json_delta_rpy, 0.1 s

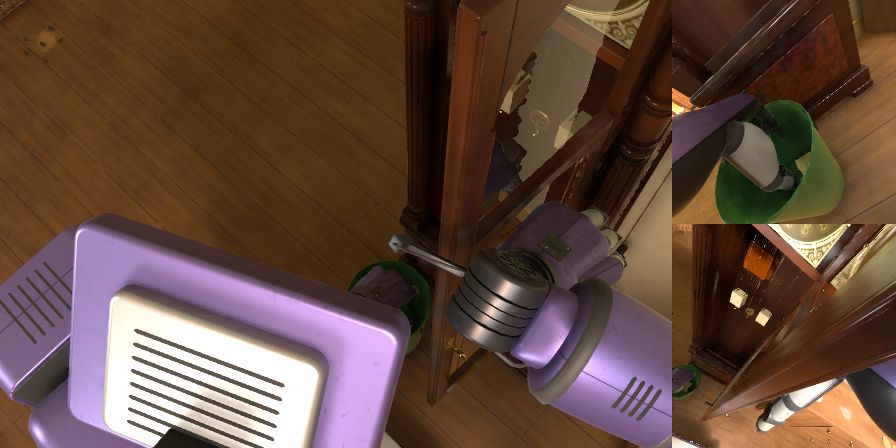R 557 -76 1215, 0 0 -100, 100 0 0, 168, tips 26 -18 216, 37 182 218, 7 183 219, -22 184 213, -49 181 180. L 618 268 196, 9 -1 -100, -99 6 -9, 61, tips 27 -21 218, 26 -141 220, 11 -77 125, -18 -71 110, -38 -68 99. Camera 161 -207 2264, 24 35 -91, 70 -71 -10

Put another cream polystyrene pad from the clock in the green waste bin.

{"left": {"position": {"x": 0.3, "y": 0.1, "z": 6.8}, "middle": {"middle_x": 0.0, "middle_y": 0.5, "middle_z": 1.0}, "ring": {"ring_x": 0.0, "ring_y": 0.7, "ring_z": 1.5}}}
